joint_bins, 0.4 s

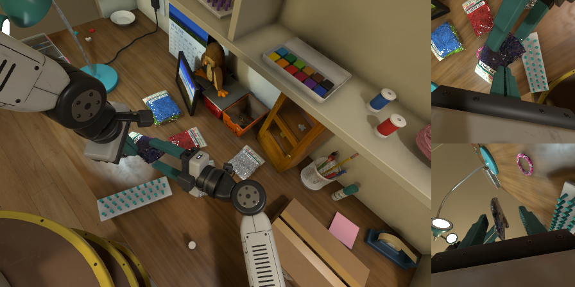R joints 47 107 82 102 -43 54 -146, 514 127 882, -29 93 -24, -25 -32 -92, 64. L joints -52 26 -55 138 22 17 111, 467 162 911, 19 10 -98, -75 -63 -21, 2. Camera 409 -117 1393, 42 29 -86, 73 -68 13

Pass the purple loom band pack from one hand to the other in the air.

128 128 128 128 128 128 128 0 128 128 128 128 128 128 128 5
